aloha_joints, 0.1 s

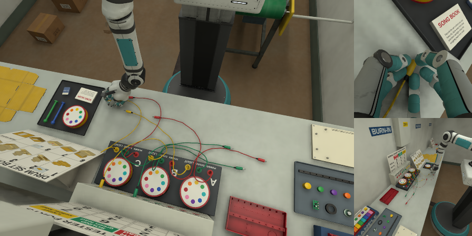R joints 30 72 104 45 -41 104, 465 -361 21, 22 -67 -71, -97 -9 -22, 21, tips 0 -18 147, 18 -6 147, 11 16 147, -8 15 146, -16 -8 146. Torso joints 850. Base. Camera 808 116 819, -37 -15 -92, -24 97 -6
[0.530, 1.252, 1.816, 0.783, -0.711, 1.809, 0.13, 0.000, -0.018, 0.147, 0.018, -0.006, 0.147, 0.011, 0.016, 0.147, -0.008, 0.015, 0.146, -0.016, -0.008, 0.146, 0.850, 0.000, 0.000, 0.000]

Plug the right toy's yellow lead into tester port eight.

[0.530, 1.251, 1.817, 0.783, -0.712, 1.809, 0.08, 0.000, -0.013, 0.145, 0.010, -0.004, 0.143, 0.007, 0.009, 0.143, -0.007, 0.010, 0.143, -0.012, -0.004, 0.143, 0.850, 0.000, 0.000, 0.000]
